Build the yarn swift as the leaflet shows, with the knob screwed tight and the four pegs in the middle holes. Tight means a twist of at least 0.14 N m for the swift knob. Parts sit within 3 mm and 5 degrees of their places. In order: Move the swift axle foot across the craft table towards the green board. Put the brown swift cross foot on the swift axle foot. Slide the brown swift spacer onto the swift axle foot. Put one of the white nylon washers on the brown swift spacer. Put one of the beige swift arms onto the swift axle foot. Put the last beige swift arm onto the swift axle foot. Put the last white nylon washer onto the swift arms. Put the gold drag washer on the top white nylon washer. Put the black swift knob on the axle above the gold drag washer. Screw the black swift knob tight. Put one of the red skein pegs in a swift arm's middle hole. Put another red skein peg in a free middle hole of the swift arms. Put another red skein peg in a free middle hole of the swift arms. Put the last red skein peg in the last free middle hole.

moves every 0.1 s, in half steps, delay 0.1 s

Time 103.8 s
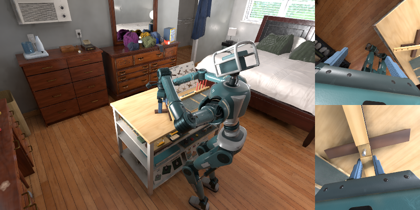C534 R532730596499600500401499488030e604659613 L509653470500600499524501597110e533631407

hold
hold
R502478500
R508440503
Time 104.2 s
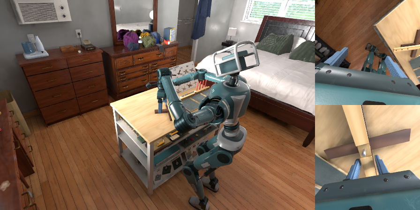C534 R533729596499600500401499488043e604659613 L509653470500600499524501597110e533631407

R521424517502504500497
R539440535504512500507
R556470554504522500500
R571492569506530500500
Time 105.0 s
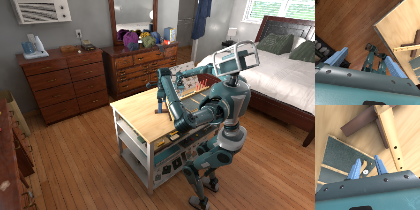C534 R558718619501600508402499520040e630650627 L509653470500600499524501597110e533631407

R582504587508532497500
R586502584508532497500
R588502582508532495500
R586504580508532495500
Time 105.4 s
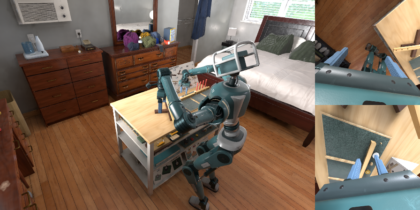C534 R576718637505599513409499542040e646650630 L509653470500600499524501597110e533631407

R584504578508532495500
R586506578506532496500
R590508578506532494500
R590512578506532494500e544502497
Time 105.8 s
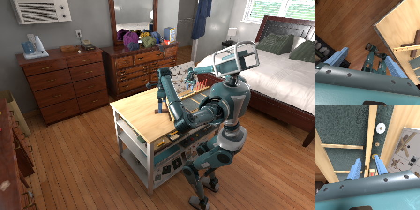C534 R594720653512598515422499562040e659651630 L509653470500600499524501597110e533631407

R585512576508532493500e538500495
R581508575508532493500e534500494
R566514562506526496500e522506496
R543530539502516498500
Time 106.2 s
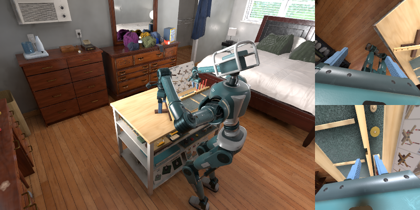C534 R610722669519597516437499578040e666651629 L509653470500600499524501597110e533632407

R521534519502506498500
R509520507
hold
hold
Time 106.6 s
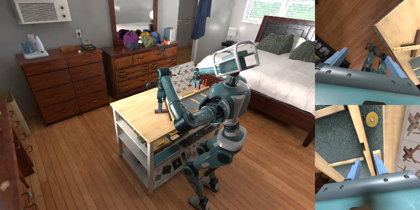C534 R613727671520597516440499580040e666653629 L509653470500600499524501597110e533631407

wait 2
R502524502
R506550506
R511556507
R509544507
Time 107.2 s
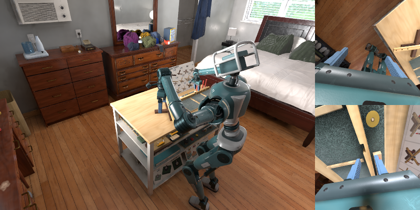C534 R614733672520597516440499580040e665655629 L509653470500600499524501597110e533631407

R506528506
R502514504
R500504502
hold
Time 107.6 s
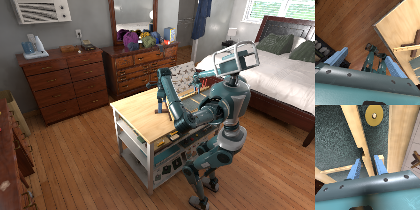C534 R615739673520597516440499580040e664657629 L509653470500600499524501597110e533631407

R500500498500500500460
hold
hold
hold
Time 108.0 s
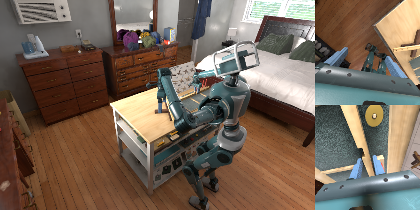C534 R615739673520597516440499580022e664657629 L509653470500600499524501597110e533631407

hold
hold
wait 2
R501464492
R501432484502502502500
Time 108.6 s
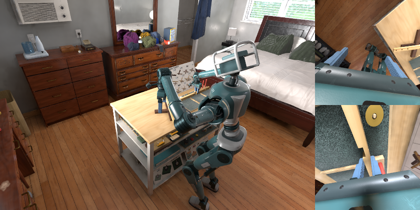C534 R616738673521597516440499580020e665656629 L509653470500600499524501597110e533631407

R501440480511508509500
R502474478519514515500
R504496474525516516500
R506500466527516518500
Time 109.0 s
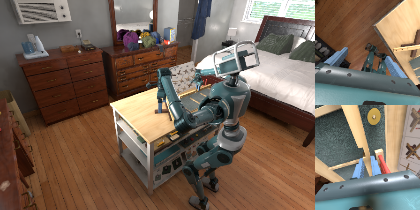C534 R616729668515596525446487583020e675654627 L509653470500600499524501597110e533631407

R505500458529516518500
R505498456529518518500
R503500458529518516500
R505500458529518514500
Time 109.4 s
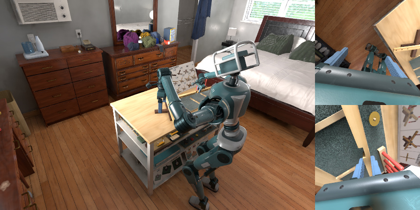C534 R617729660507590544460462583020e683655624 L509653470500600499524501597110e533631407

R505500458531518514500
R505498460533518514500
R507500459533518512500
R509500459531516510500
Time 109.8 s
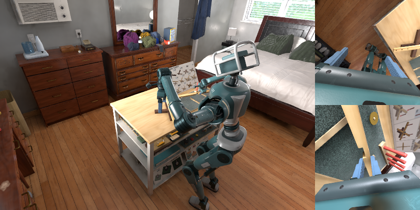C534 R618729651506578563475440576020e683657624 L509653470500600499524501597110e533631407

R510500467531516508500e461510513
R508504475530516506500
R507520479520510505500
R507538479
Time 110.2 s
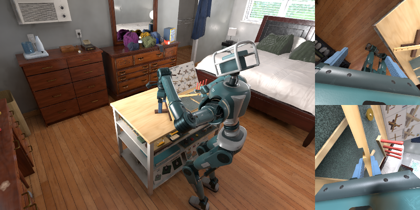C534 R620730645510563577487424563020e675660627 L509653470500600499524501597110e533631407

R505530488
hold
R500500498
hold
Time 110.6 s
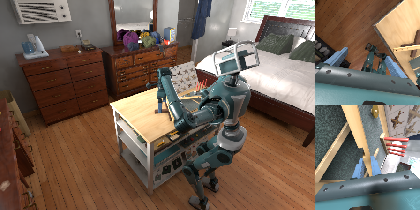C534 R621735642511562578487423563020e674661627 L509653470500600499524501597110e533631407

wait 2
R500506500
R498512500500502500515
R498510500500502500508
R500504500
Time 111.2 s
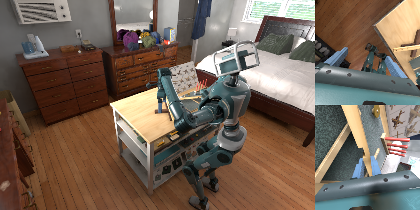C534 R620736642511562578488423563026e672662627 L509653470500600499524501597110e533631407

hold
hold
R502502494
R501502486
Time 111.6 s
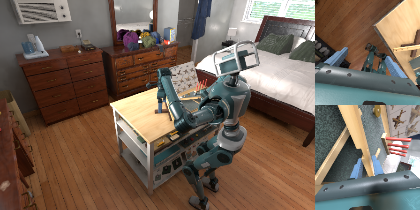C534 R620737642511562578488423563028e672662627 L509653470500600499524501597110e533631407

R501502482
R501502482
R503504482
R505504484
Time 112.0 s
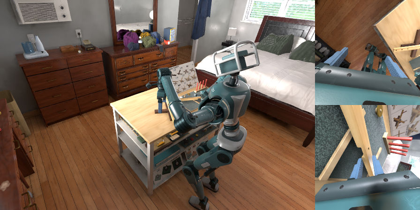C534 R621737639511562578488423563028e671663627 L509653470500600499524501597110e533631407

R503504490
hold
hold
hold
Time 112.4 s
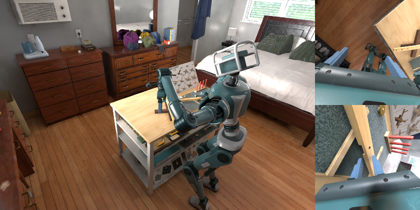C534 R621738637511562578488423563028e671664627 L509653470500600499524501597110e533631407

R500472504496498500522
R501448510490498501500
R501456508478498504500
R498482504466496504500
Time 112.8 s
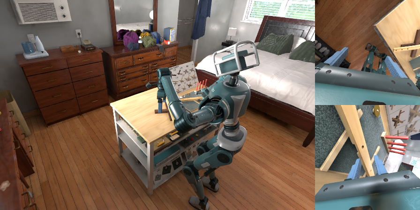C534 R621730638510568573488428569047e678659626 L509653470500600499524501597110e533631407

R496494504462494503500
R496496506462494503500
R498496504460494503500
R498496506460496503500
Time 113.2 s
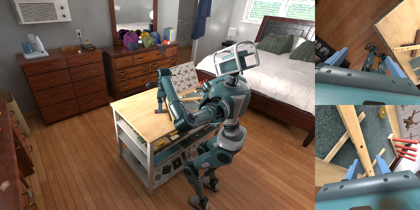C534 R621729639506586551486450586050e688656622 L509653470500600499524501597110e533631407

R496496506462496503500
R496496504462494503500
R496492504460494505500
R498492504460496505500
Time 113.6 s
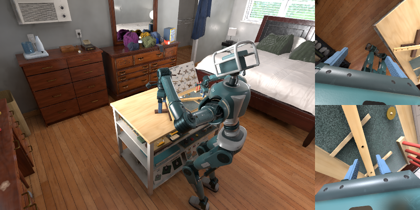C534 R620728640502597525483476596050e691654620 L509653470500600499524501597110e533631407

R496492504462496505500
R498492504464496502500
R498494502476496502500
hold
